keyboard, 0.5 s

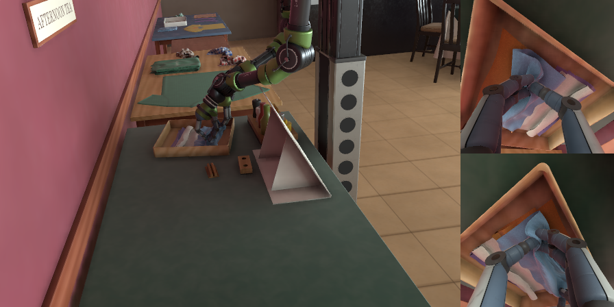R -97 699 1805, -15 99 -4, 83 10 -55, 0, tips 0 -6 142, 12 5 144, -12 6 144. L -151 689 1638, -13 99 8, -93 -9 -37, 0, tips 0 -2 142, 12 -14 146, -12 -17 144. Base. Camera 743, -3 42 90, 100 7 0

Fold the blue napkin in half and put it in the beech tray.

R> a7 r3 w3 i2 q4 l3 z11 thumb 0 -20 8 index 0 19 6 middle 0 19 6
